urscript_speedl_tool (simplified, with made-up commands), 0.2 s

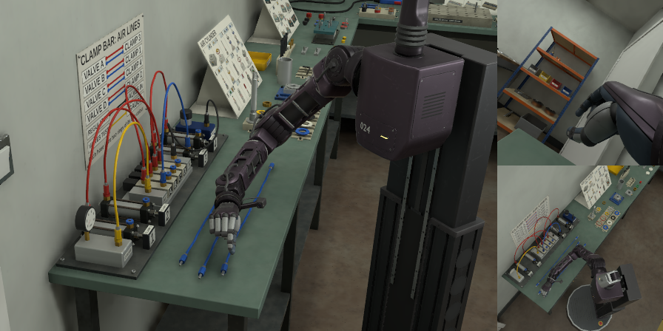R -11 831 1256, 5 66 -75, -13 -74 -66, 10, tips 13 23 104, 13 56 105, 5 37 62, -8 34 55, -18 33 50. Base. Camera 924, 1 45 89, 100 -3 0

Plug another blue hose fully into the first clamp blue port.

speedl(in_tool([-0.077, -0.029, 0.004, 0.24, -0.37, -1.14]), a=5)
rq_move(221)
set_thumb([0.000, 0.000, 0.000])
set_index([0.000, 0.000, 0.000])
set_middle([0.000, 0.000, 0.000])
set_ring([0.000, 0.000, 0.000])
set_little([0.000, 0.000, 0.000])
set_base([0.000, 0.000, 0.00])
